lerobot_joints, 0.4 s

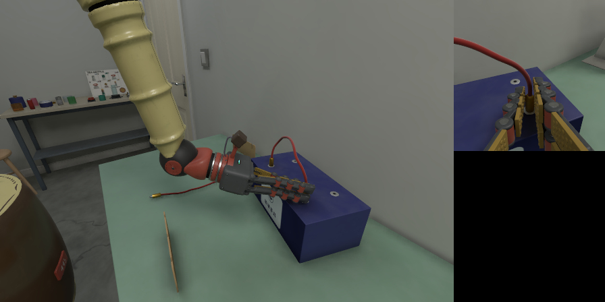R joints 2 26 45 96 -154 62 -5, 731 -134 147, 86 -42 -28, -44 -90 -1, 11. Torso joints 255. Base. Camera 445 -440 433, 31 85 -43, 93 -36 -4
{"j1.pos": 2.2, "j2.pos": 25.7, "j3.pos": 45.4, "j4.pos": 95.8, "j5.pos": -153.8, "j6.pos": 62.1, "j7.pos": -5.5, "grip.pos": 9, "t1.pos": 255.0, "forward.pos": 0.0, "left.pos": 0.0, "turn_left.pos": 0.0}

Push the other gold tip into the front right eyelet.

{"j1.pos": 2.1, "j2.pos": 25.8, "j3.pos": 45.3, "j4.pos": 95.8, "j5.pos": -153.7, "j6.pos": 62.1, "j7.pos": -5.6, "grip.pos": 24, "t1.pos": 255.0, "forward.pos": -0.1, "left.pos": 0.0, "turn_left.pos": 0.0}
